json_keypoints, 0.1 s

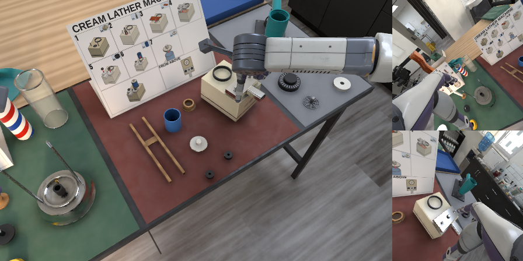R 615 -326 185, 0 0 -100, 57 -82 0, 96, tips 15 -12 123, 23 105 125, 6 107 125, -10 40 75, -20 40 77. L 564 233 408, 0 0 -100, -100 0 0, 96, tips 15 12 123, 21 -106 124, 4 -106 125, -13 -107 122, -28 -104 102. Camera 227 82 794, 45 -29 -84, -54 -84 0
{"right": {"points": [615.4, -325.7, 304.8, 582.3, -278.3, 184.7, 648.6, -373.5, 184.9], "thumb": [14.8, -12.4, 122.9], "index": [23.4, 104.5, 124.7], "middle": [5.9, 107.4, 125.2], "ring": [-10.2, 40.3, 75.4], "little": [-20.2, 40.0, 77.3]}, "left": {"points": [564.2, 233.3, 528.3, 506.1, 233.2, 408.4, 622.1, 233.3, 408.3], "thumb": [15.0, 12.0, 123.1], "index": [21.1, -105.6, 124.2], "middle": [4.0, -106.2, 125.3], "ring": [-12.6, -106.9, 121.5], "little": [-28.2, -104.4, 102.2]}}

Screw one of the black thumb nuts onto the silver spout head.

{"right": {"points": [615.5, -325.7, 304.9, 582.3, -278.3, 184.8, 648.7, -373.4, 185.0], "thumb": [14.8, -13.0, 123.1], "index": [23.4, 106.3, 124.3], "middle": [6.3, 106.6, 125.2], "ring": [-9.7, 39.7, 66.8], "little": [-20.7, 39.0, 61.4]}, "left": {"points": [564.0, 233.4, 528.4, 506.0, 233.2, 408.4, 622.0, 233.3, 408.4]}}
